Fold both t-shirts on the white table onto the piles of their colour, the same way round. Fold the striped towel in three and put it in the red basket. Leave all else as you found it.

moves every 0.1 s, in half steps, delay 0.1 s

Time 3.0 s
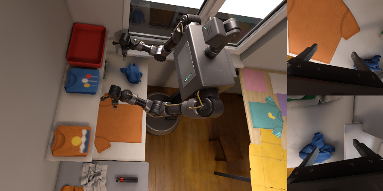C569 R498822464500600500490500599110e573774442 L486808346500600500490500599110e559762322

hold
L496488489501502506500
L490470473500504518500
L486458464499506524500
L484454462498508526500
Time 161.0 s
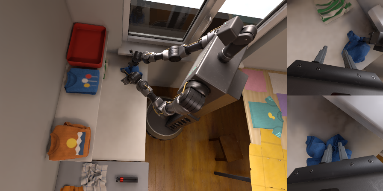C569 R518845452483597518572500570021e596758432 L502815400466587536572500569050e575776325

R500498500500500500490
R500498500500500500494
R500500500500500500495
R500500500500500500495
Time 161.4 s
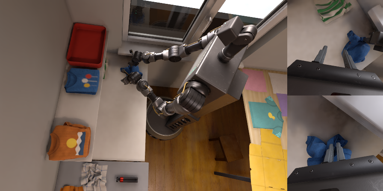C569 R518845452483597518572500570007e596758432 L502815400466587536572500569050e575776325

R500500500
hold
hold
R500500500500500500490
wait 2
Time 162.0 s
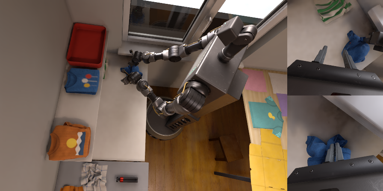C569 R518845452483597518572500570005e596758432 L502815400466587536572500569050e575776325

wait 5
R506486499500494500500
R515470499502488502500
R520460500502486502500
R523456499502484502500
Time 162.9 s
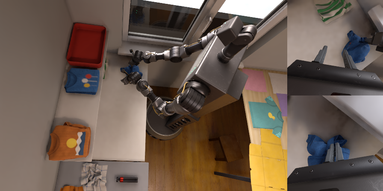C569 R519842451482597517569500573005e601761433 L501815400466587536572500569050e575776325

R523456499502484502500
R525458499502484502500
R529462498503482503500
R535464498503478503500
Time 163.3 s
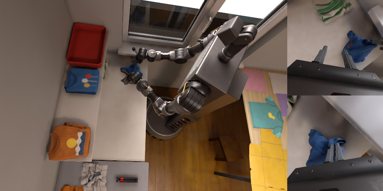C569 R524833451478596516560500580005e613767435 L502815400466587536572500569050e575776325

R543466499501478504500
R547466500501478504500
R548470498503478505500
R546472498503476505500
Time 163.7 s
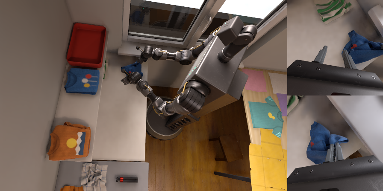C569 R533825451473595514547501588005e625772436 L502815400466587536572500569050e575776325

R539476499502476502500
R533480499502480502500
R519490498502488502500
R506496499
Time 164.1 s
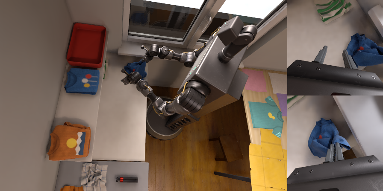C569 R542820451468594510532500595005e635775432 L502815400466587536572500569050e575776325

hold
hold
hold
hold
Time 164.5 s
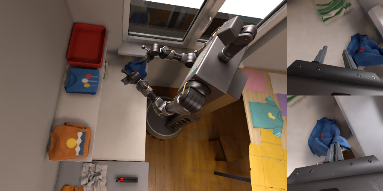C569 R542820451467594510530500596005e637775432 L502815400466587536572500569050e575776325

hold
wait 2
R498502500 L500500498
R494514501500500498500 L502496490500498500500
R490526500498502498500 L502494480
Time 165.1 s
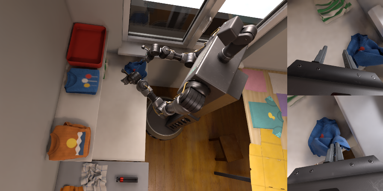C569 R542820451467594510530500595005e636775432 L502815400466587536572500569050e575776325

R486534499498504498500 L502494472500496500500
R482538498498506498500 L503492468
R484536500498506498500 L503492470500496500500
R488530499498504498500 L503492478
